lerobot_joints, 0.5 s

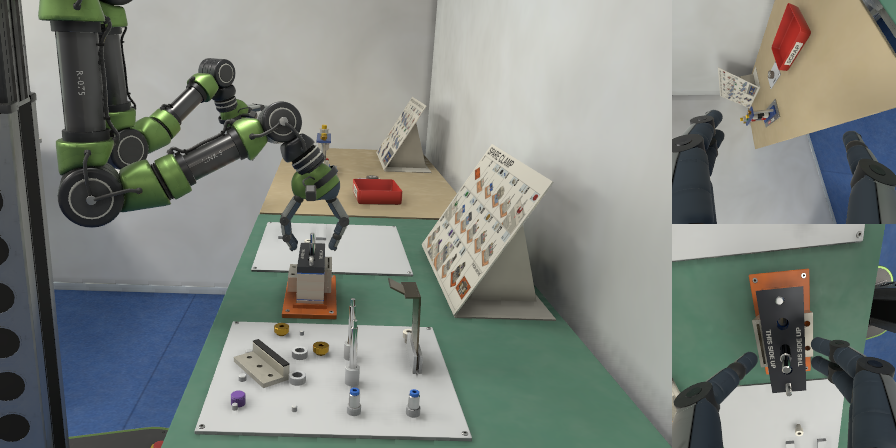R joints -5 -7 123 -12 -78 -162, 461 -211 916, -1 1 -100, -97 26 1, 59, tips 0 -38 146, 12 38 147, -12 37 147. L joints 35 -4 130 0 -106 0, 468 491 1026, 71 50 -50, -41 -28 -87, 126, tips 0 75 145, 12 -74 147, -12 -74 147. Torso joints 662. Base. Camera 188 -1301 1282, 27 92 -28, 96 -27 4
{"right_j1.pos": -4.8, "right_j2.pos": -7.3, "right_j3.pos": 122.8, "right_j4.pos": -12.4, "right_j5.pos": -78.1, "right_j6.pos": -161.7, "right_grip.pos": 46, "right_thumb_x.pos": 0.0, "right_thumb_y.pos": -38.2, "right_thumb_z.pos": 145.7, "right_index_x.pos": 11.5, "right_index_y.pos": 37.5, "right_index_z.pos": 146.6, "right_middle_x.pos": -11.5, "right_middle_y.pos": 37.4, "right_middle_z.pos": 146.7, "left_j1.pos": 34.8, "left_j2.pos": -3.8, "left_j3.pos": 129.9, "left_j4.pos": -0.1, "left_j5.pos": -105.7, "left_j6.pos": 0.0, "left_grip.pos": 100, "left_thumb_x.pos": 0.0, "left_thumb_y.pos": 75.2, "left_thumb_z.pos": 145.4, "left_index_x.pos": 11.5, "left_index_y.pos": -74.1, "left_index_z.pos": 146.5, "left_middle_x.pos": -11.5, "left_middle_y.pos": -74.1, "left_middle_z.pos": 146.5, "t1.pos": 661.8, "forward.pos": 0.0, "left.pos": 0.0, "turn_left.pos": 0.0}

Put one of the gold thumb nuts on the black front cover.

{"right_j1.pos": -5.1, "right_j2.pos": -4.7, "right_j3.pos": 128.2, "right_j4.pos": -12.6, "right_j5.pos": -85.5, "right_j6.pos": -163.2, "right_grip.pos": 47, "right_thumb_x.pos": 0.0, "right_thumb_y.pos": -38.1, "right_thumb_z.pos": 145.8, "right_index_x.pos": 11.5, "right_index_y.pos": 38.0, "right_index_z.pos": 146.6, "right_middle_x.pos": -11.5, "right_middle_y.pos": 37.9, "right_middle_z.pos": 146.7, "left_j1.pos": 34.8, "left_j2.pos": -3.8, "left_j3.pos": 129.9, "left_j4.pos": -0.1, "left_j5.pos": -105.8, "left_j6.pos": 0.0, "left_grip.pos": 100, "left_thumb_x.pos": 0.0, "left_thumb_y.pos": 75.2, "left_thumb_z.pos": 145.4, "left_index_x.pos": 11.5, "left_index_y.pos": -74.1, "left_index_z.pos": 146.5, "left_middle_x.pos": -11.5, "left_middle_y.pos": -74.1, "left_middle_z.pos": 146.5, "t1.pos": 661.8, "forward.pos": 0.0, "left.pos": 0.0, "turn_left.pos": 0.0}
